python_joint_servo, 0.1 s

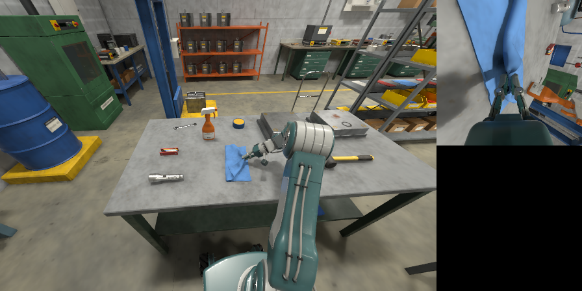R joints 25 43 92 52 74 -44, 549 -78 41, 12 78 -61, 10 61 79, 4. Base. Head -8 42. Camera 25 142 630, 73 -10 -67, -14 -99 0
arm.servo_j([0.434, 0.746, 1.602, 0.908, 1.292, -0.775])
arm.gripper.move(0.004)
base.move(0.000, 0.000, 0.000)
head.move(-0.140, 0.733)

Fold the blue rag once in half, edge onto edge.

arm.servo_j([0.436, 0.746, 1.601, 0.906, 1.294, -0.774])
arm.gripper.move(0.031)
